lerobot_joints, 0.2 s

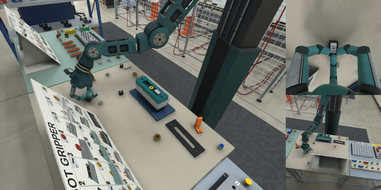R joints -7 29 60 14 -50 159, 597 83 15, 0 0 -100, -92 -39 0, 11, tips 0 -17 136, 14 8 136, -7 4 131. Torso joints 737. Base. Camera 431 658 551, -13 -72 -68, -99 14 4
{"j1.pos": -6.9, "j2.pos": 28.7, "j3.pos": 59.5, "j4.pos": 13.8, "j5.pos": -50.2, "j6.pos": 158.6, "grip.pos": 7, "thumb_x.pos": 0.0, "thumb_y.pos": -17.4, "thumb_z.pos": 136.2, "index_x.pos": 14.2, "index_y.pos": 8.2, "index_z.pos": 136.2, "middle_x.pos": -6.6, "middle_y.pos": 3.8, "middle_z.pos": 131.0, "t1.pos": 737.4, "forward.pos": 0.0, "left.pos": 0.0, "turn_left.pos": 0.0}

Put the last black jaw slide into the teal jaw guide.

{"j1.pos": -6.8, "j2.pos": 28.6, "j3.pos": 61.1, "j4.pos": 13.9, "j5.pos": -51.9, "j6.pos": 158.3, "grip.pos": 0, "thumb_x.pos": 0.0, "thumb_y.pos": -9.5, "thumb_z.pos": 131.1, "index_x.pos": 3.1, "index_y.pos": 2.2, "index_z.pos": 129.2, "middle_x.pos": -3.9, "middle_y.pos": 2.5, "middle_z.pos": 129.3, "t1.pos": 737.5, "forward.pos": -0.1, "left.pos": 0.0, "turn_left.pos": 0.0}
